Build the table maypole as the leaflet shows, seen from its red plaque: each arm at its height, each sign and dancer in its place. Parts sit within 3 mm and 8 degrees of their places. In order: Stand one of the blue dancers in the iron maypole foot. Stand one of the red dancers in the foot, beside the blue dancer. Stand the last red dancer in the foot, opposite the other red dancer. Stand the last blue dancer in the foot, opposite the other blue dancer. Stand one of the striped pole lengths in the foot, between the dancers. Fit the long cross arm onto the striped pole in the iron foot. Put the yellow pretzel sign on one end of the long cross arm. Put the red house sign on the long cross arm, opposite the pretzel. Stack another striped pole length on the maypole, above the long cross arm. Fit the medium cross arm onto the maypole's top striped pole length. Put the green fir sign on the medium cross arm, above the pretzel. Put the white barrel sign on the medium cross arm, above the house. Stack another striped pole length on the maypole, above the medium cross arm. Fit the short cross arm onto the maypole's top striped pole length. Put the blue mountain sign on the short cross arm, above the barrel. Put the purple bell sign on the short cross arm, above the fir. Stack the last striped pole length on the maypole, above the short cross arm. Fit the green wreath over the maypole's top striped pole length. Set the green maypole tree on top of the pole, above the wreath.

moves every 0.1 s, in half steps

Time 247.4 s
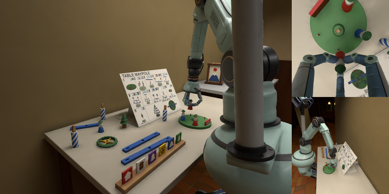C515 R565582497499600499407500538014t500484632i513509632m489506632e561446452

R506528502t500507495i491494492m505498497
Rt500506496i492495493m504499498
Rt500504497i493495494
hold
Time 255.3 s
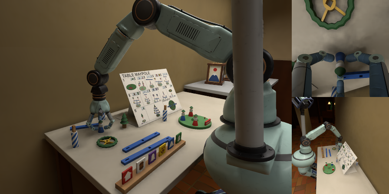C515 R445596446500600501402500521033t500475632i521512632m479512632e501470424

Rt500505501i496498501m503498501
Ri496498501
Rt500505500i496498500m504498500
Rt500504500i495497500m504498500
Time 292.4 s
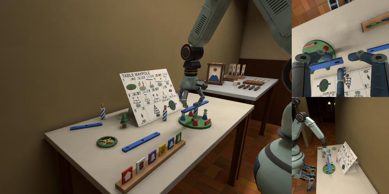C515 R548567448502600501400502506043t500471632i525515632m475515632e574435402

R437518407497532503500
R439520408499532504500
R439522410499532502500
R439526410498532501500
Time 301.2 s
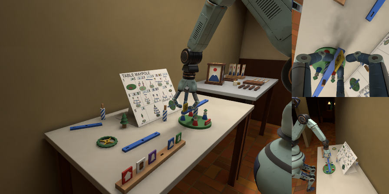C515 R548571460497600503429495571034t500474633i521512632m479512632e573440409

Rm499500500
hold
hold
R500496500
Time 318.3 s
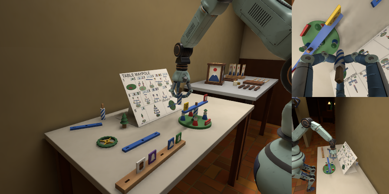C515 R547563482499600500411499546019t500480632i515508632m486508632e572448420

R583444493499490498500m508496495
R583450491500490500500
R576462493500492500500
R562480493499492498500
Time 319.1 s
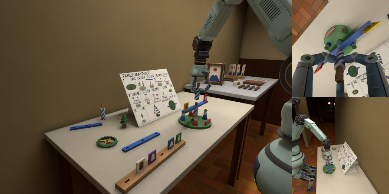C515 R568557480500600499408500539019t500481632i515508632m486508632e582439414

hold
hold
R500502500
R500506500500498500500
R500508500
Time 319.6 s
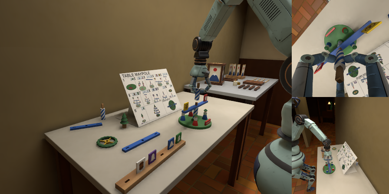C515 R568557480500600499408500538019t500481632i515508633m486508632e582440414

R499508498502498499500
R499506498502496499500
R501506498
R500510500
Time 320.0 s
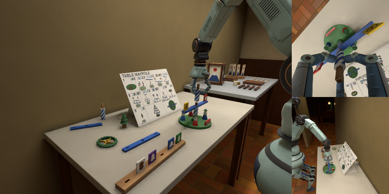C515 R568559480501600500407501536019t500481632i515508633m486508632e582440415

R500510500
R500510500
R500512500
R500512500
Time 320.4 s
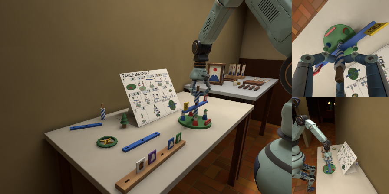C515 R568561480501600500407501536019t500481632i515508633m486508632e582441416

R500512500
R500510500
R500512500
R500510500
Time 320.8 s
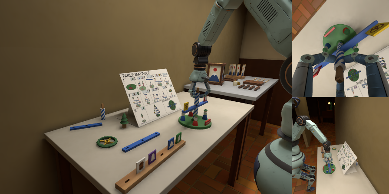C515 R568564480501600500407501536019t500481632i515508633m486508632e581442417

R500506500
R500504500
R500506500i494495496
hold
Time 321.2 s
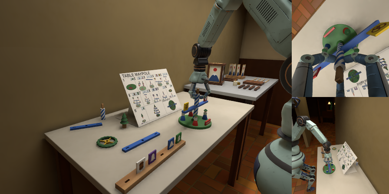C515 R568565480501600500407501536019t500481632i515508632m486508632e581443418

R500500500
Rt500505497i493494495m506497496
hold
hold
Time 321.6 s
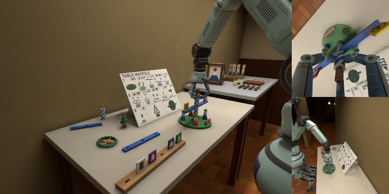C515 R568565480501600500407501536019t500481632i515508632m486508632e581443418

Rm506497497
hold
Rt500505498i494495496m505497497
Rt500502499i497498498m502499499
Rt500499500i501500500m499500500
Rt500497500i502501500m498501500
Rt500495500i504502500m496502500
Rt500488501i512507500m488507500
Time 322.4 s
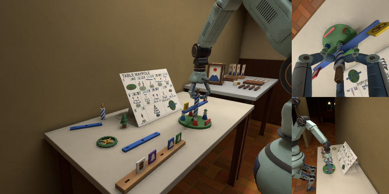C515 R568565480501600500407501536026t500476632i518509632m483509632e581443418

Rt500490500i511507500
Rt500494500i508505500
Rt500499500
R500480500t500501500
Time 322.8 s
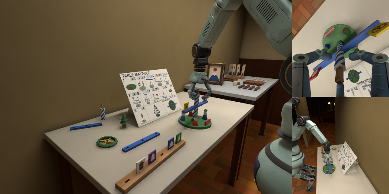C515 R568565480501600500407501536047t500468632i527515632m473515632e581443418

R500452500
R495428495
R490420491
R471440478498504499500
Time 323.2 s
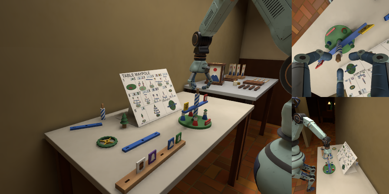C515 R566549479501600501407500537046t500469632i527515632m473515632e583437410

R448478462498508499500
R429506448500510500500
R420522442500512500500
R417530437500512500500
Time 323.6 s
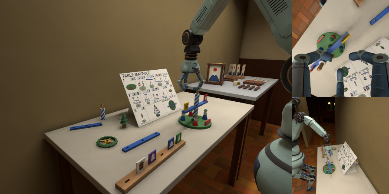C515 R551551467502600501410501544046t500469632i527515632m473515632e578435405

R417534437499512502500
R417536439499512502500
R419538440498512501500
R419540440498512501500
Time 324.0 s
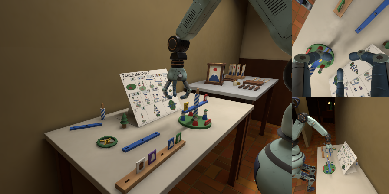C515 R533559454502600500415501552046t500469632i527515632m473515632e571437403

R420542442499512502500
R421544440499510502500
R421546440499510502500
R422546443499512502500
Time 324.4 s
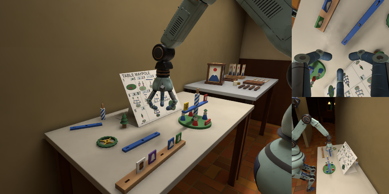C515 R515569441502600500420501559046t500469632i527515632m473515632e560441402

R420546442499512502500
R422544443499510504500
R426544444499510504500
R438536453499510502500
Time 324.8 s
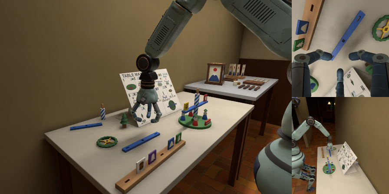C515 R499578429501600500425501566046t500469632i527515632m473515632e549449400

R455526468
R476514481499502502500
R491506494499502502500
R498500499
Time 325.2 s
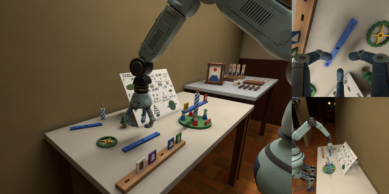C515 R494581425500600500426500568046t500469632i527515632m473515632e544452398

hold
R500500500
R502520499
R503548497500502500500
R503568495500504500500
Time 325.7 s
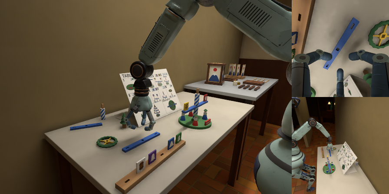C515 R495586425500600500427500568046t500469632i527515632m473515632e542455400

R503574497
R503564497500502500500
R502548499
R500526500
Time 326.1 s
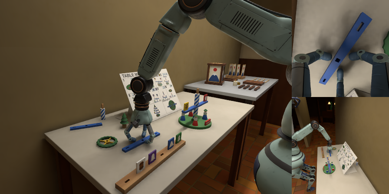C515 R495600424501600499428501569046t500469632i527515632m473515632e537464402

hold
Ri499500500m501500500
Rt500502500i496498499m504498499
Rt500504499i493496498m507497498
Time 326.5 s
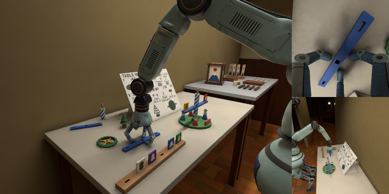C515 R495600424500600500428501569043t500470632i525514631m475514631e537464403

hold
Rt500505499i494497498m506497498
R501496502i496498499m504498499
R501490502t500504500m503498500
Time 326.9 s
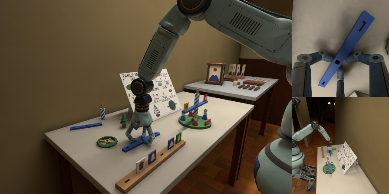C515 R495600424500600500428501569030t500475631i519511629m481511629e537464403

Ri498499500
Rt500503500m502498501
Rt500504499i497498500
R507490506m503498499
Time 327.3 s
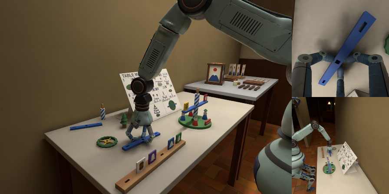C515 R496599424500600500428501569028t500476632i518511630m482511631e537464403

R519470515t500504499i497497500m504498499
R533450525t500505499i497497499m504497498
R545430534m503497499
R552422540
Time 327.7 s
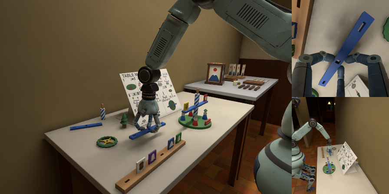C515 R503587431500600500428500569026t500477632i516511631m484511631e544455403

R553420543
R555418543
R557418544
R558422546501498498500
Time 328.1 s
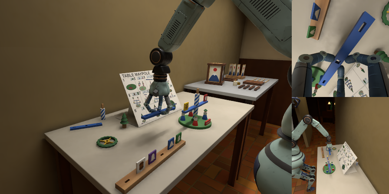C515 R515570440500600500428500569026t500477632i516511631m484511631e558443402

R560428547
R564430550
R567436553
R568442555
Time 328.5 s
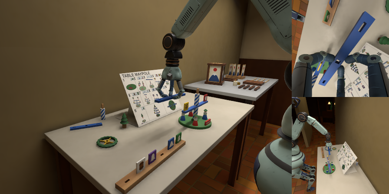C515 R529555451500600500427500569026t500477632i516511631m484511631e569436400

R570446557m501496499
R573452560
R577460561499500496500
R580472564
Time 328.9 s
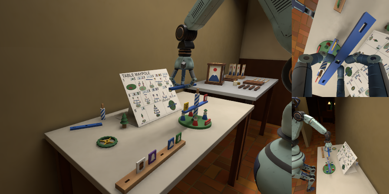C515 R546545464501600499427501569026t500477633i516511631m484511631e577433400

R582482565501498498500
R580494564
R578504564
R565516552
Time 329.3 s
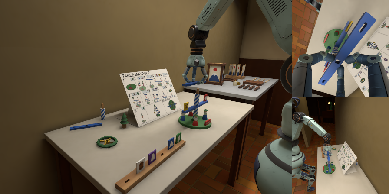C515 R563544478500600499427501568026t500477633i516511631m484511631e582435407

R541526531
R519526515
R507516506i499496499m501496499
hold
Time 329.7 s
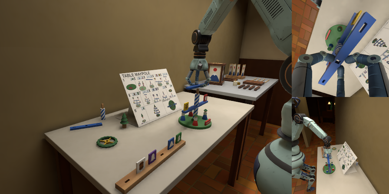C515 R567549481501600499427501568026t500477633i516511631m484511632e583437411

hold
hold
hold
R500504500502498499500
R500506500504496499500
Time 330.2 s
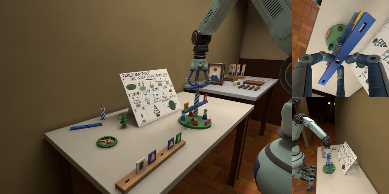C515 R567549481502600501426501567026t500477633i516511631m484511632e583437411

R500506500
R501506498502498501500
R501508498
R498510499
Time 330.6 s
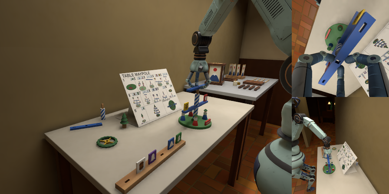C515 R567551481501600502425500566026t500477633i516511631m484511632e583437411

R498512499
R500512500
R500512500t500505497i499495499m500497499
R500512500
